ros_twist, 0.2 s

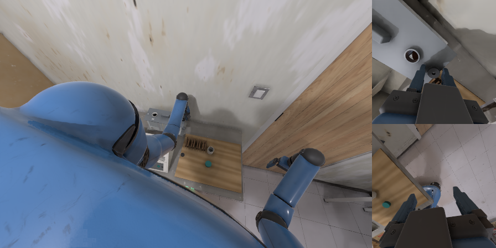R 547 -251 216, 0 0 -100, 0 -100 0, 94. L 541 428 153, 0 0 -100, 81 -59 0, 42. Base. Head 38 55. Camera 87 44 936, 45 35 -82, 62 -79 0

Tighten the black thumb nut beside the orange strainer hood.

right_twist: {linear: {x: 0.000, y: 0.000, z: 0.000}, angular: {x: 0.00, y: 0.00, z: 0.00}}
right_gripper: {position: 0.094}
left_twist: {linear: {x: -0.002, y: -0.002, z: 0.000}, angular: {x: 0.01, y: -0.02, z: 0.00}}
left_gripper: {position: 0.038}
cmd_vel: {linear: {x: 0.000, y: 0.000}, angular: {z: 0.00}}
head: {pan: 0.00, tilt: 0.00}
